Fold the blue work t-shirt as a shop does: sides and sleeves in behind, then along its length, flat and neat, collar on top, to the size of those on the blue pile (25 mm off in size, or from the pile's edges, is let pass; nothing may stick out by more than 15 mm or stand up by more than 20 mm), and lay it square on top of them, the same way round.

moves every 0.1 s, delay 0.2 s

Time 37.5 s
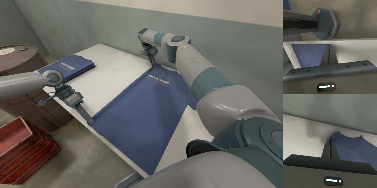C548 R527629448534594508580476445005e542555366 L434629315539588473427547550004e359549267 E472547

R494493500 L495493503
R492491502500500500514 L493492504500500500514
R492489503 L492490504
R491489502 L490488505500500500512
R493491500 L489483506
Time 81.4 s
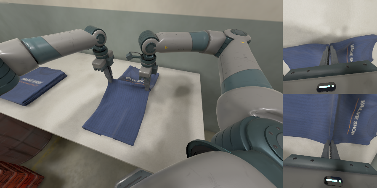C548 R508608358503600509531490595005e590546358 L452609375503600509531491595007e401539299 E472547

R499470498505500498500 L499470498505500499500e493485494
R500472499505500498500 L500472498505500499500e494485494
R500474499504500498500 L500474499504500499500e496486495
R500477499504500498500 L500477499504500498500e496489496
R499480498503500499500 L499480499
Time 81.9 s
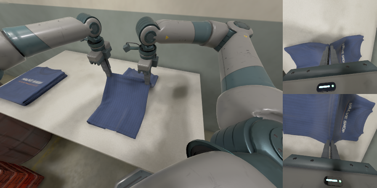C548 R508597358505599516531484594005e588540358 L452597375505599516531484594007e398533297 E472547

R500486498503500499500 L499486498502500499500
R500492498
hold
hold
hold
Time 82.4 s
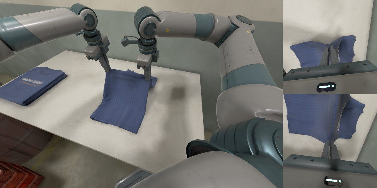C548 R508591358507598520531479593005e586536358 L452591376506598519530480593007e396529295 E472547

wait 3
R500498499
R500496499e501497500 L500496499
R500491499e501491499 L500491499e501494501
R500484498e500485500 L500484499e501487501
R499477498e500479500 L499477498e501481501
R499471498e499475500 L499471498e501476501
